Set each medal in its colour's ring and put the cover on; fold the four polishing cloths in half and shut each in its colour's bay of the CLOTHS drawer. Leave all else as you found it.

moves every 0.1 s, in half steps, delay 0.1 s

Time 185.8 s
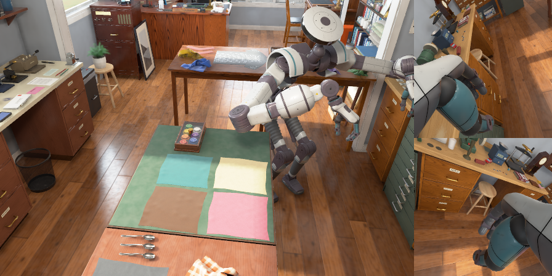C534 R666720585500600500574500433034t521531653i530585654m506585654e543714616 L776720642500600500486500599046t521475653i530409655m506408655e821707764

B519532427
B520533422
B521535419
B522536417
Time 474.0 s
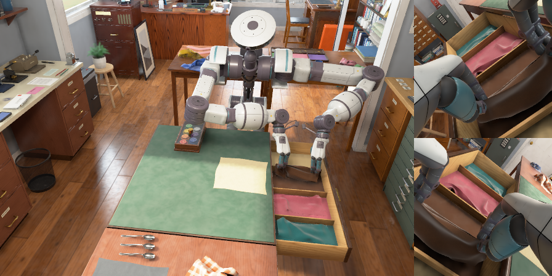C534 R598770590499600497497497400000t521552652i528570654m507566653e486698608 L640774585500600497524503597000t517445650i526431654m504431654e733688682

R496508476 L496506476
R495508474 L498504475
R496506476 L499504479502500499500
R496504482e498496501 L498502484
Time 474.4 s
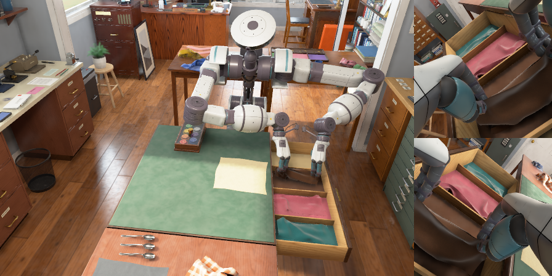C534 R597772584499600498497498400000t521552652i528570654m507566653e484699609 L639775580500600498524502597000t517445650i526431654m504431654e732689677

R499502490
L501500497
hold
L500500500
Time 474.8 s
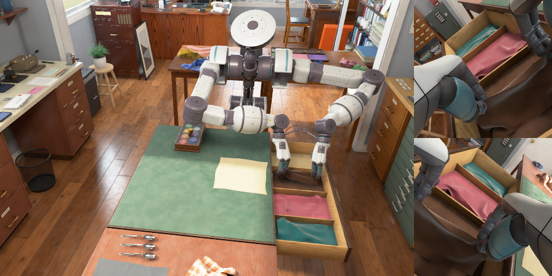C534 R597773582499600498497498400000t521552652i528570654m507566653e484699609 L639775578500600499524501597000t517445650i526431654m504431654e731690675

hold
R499502498502500499500
R498506494 L500504494
R499512490 L500508489
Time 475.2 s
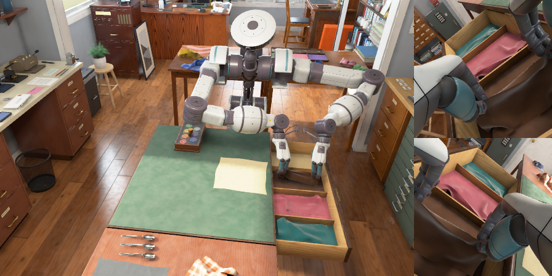C534 R597773582499600499497499400000t521552652i528570654m507566653e484699609 L639775578500600498524502597000t517445650i526431654m504431654e731690675

R499516485 L500512487502500499500e496496482
R498516484502500499500 L498514488e493500481
R498514484 L499510485502500499500
R499514485502500499500 L500514489
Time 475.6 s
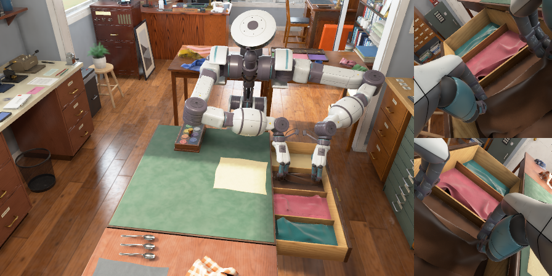C534 R597776579500600500497500400000t521552652i528570654m507566653e484701609 L639778575500600499524501597000t517445650i526431654m504431654e730690672

R497514486 L500512489
R495516487 L499516492502500499500
R495516487502500499500 L499514490
R496516489e498502501 L497514491
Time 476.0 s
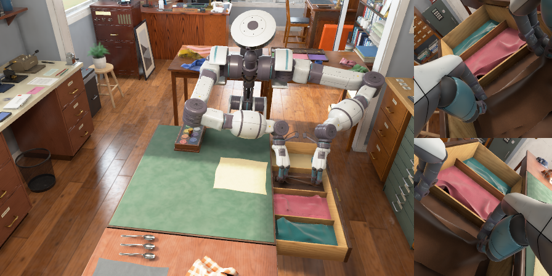C534 R596779576500600501497501400000t521552652i528570654m507566653e483702609 L639781573500600501524499597000t517445650i526431654m504431654e729691670

R496516489502500499500 L497514491502500499500
R498516488 L499516492
R499514490 L499514492
R497512492502500499500 L500512494
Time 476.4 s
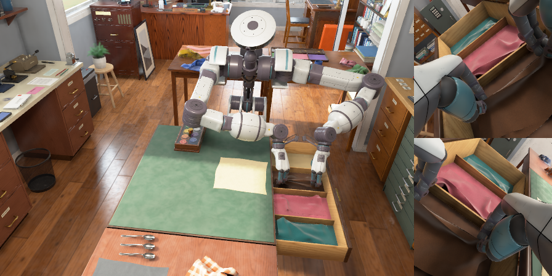C534 R596783573500600502497502400000t521552652i528570654m507566653e483704610 L638784571501600502524498597000t517445650i526431654m504431654e728692667

hold
R499502498
hold
hold
Rt505532484 Lt509471486
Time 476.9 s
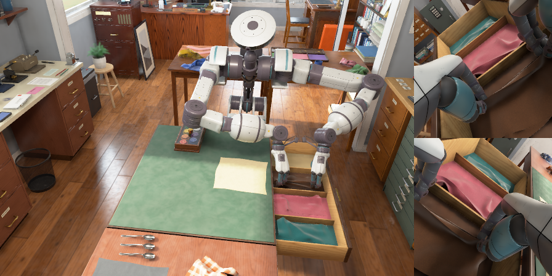C534 R595784573500600503497503400000t521552652i528570654m507566653e483705610 L638785570501600502524498597000t517445650i526431654m504431654e728693666

Rt503521490i501484493m500496497 Lt507482492i503517493m502506497
Rt501501498i501499498m499506500 Lt505503500i503502498m502497499
Rt500486501i501509500m499513501 Lt504518502i503490500m501490500
Rt500483502i501511501m500514502 Lt504520503i502488500m500489500
Rt500483503i501511502m500510502 Lt502519503i502488501m500491501
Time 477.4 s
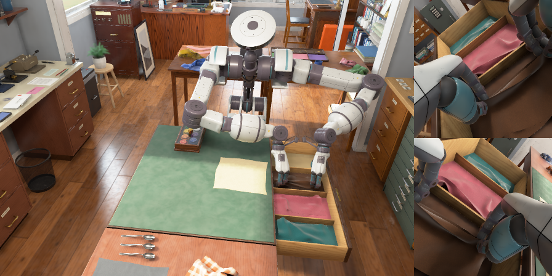C534 R595784573500600503497503400001t522550651i529571653m506571653e483705610 L638785570501600502524498597000t520449651i529430653m506428653e728693666

Rt500493501i500504501m500503501 Lt500507501i501495501m500497501
Li500500501
Rt500501500i500499500 Lt500498500
hold
